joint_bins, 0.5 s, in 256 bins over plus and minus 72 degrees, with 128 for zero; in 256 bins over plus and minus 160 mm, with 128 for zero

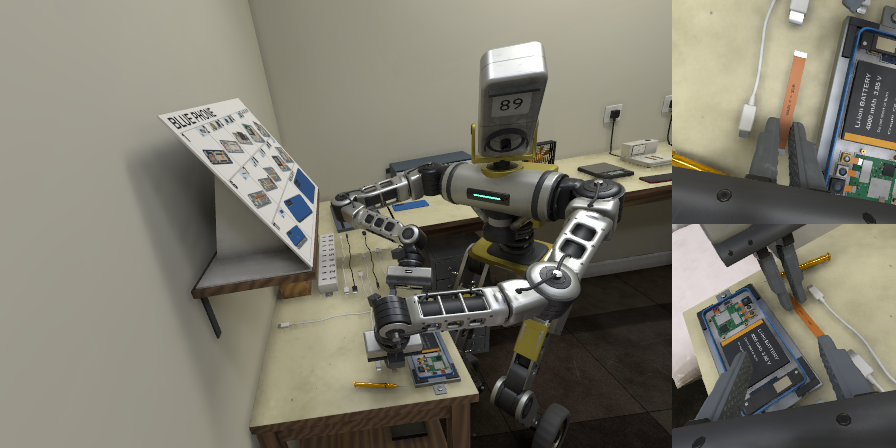R joints 81 38 -97 129 -153 65 75, 441 -17 56, 67 40 -62, 52 -86 1, 62. L joints 77 7 -70 46 90 -93 -89, 539 21 15, -22 -30 -93, -80 59 0, 11. Torso joints 323. Base. Camera 899 425 612, -51 -75 -41, -77 62 -17

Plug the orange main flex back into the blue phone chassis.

128 128 128 128 128 128 128 144 129 128 129 128 128 127 129 21 128 128 128 128
